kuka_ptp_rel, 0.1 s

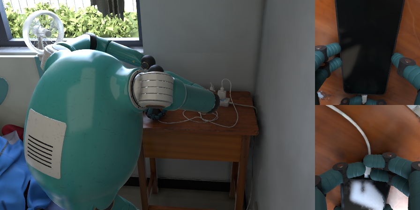R joints 77 25 -61 100 -119 98 110, 404 20 750, -2 2 -100, -89 45 2, 1, tips 0 -11 130, 12 3 128, -12 10 132. L joints 95 50 -85 103 -100 75 41, 461 101 761, -1 0 -100, 82 -57 -1, 70, tips 0 42 145, 12 -44 146, -12 -44 146. Torso joints 420. Base. Camera -654 -791 1585, 69 53 -50, 58 -81 -5

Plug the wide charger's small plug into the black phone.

R: GRIP(0.0)
R: SET_thumb({thumb_x 0.0, thumb_y -2.0, thumb_z 1.5})
R: SET_middle({middle_x 0.0, middle_y 3.0, middle_z 2.0})
L: GRIP(54.9)
